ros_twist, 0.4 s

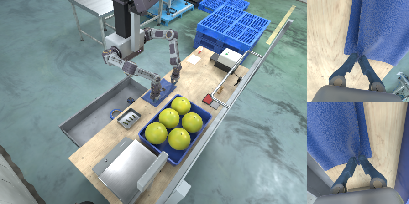R 442 -139 942, -1 0 -100, 100 0 -1, 4. L 442 145 941, -1 0 -100, -100 1 1, 2. Base. Camera 927 -895 2069, -34 52 -79, 78 62 7

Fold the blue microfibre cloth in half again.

right_twist: {linear: {x: 0.001, y: 0.000, z: -0.002}, angular: {x: 0.00, y: 0.00, z: 0.00}}
right_gripper: {position: 0.006}
left_twist: {linear: {x: 0.000, y: 0.000, z: 0.000}, angular: {x: 0.00, y: 0.00, z: 0.00}}
left_gripper: {position: 0.000}
cmd_vel: {linear: {x: 0.000, y: 0.000}, angular: {z: 0.000}}
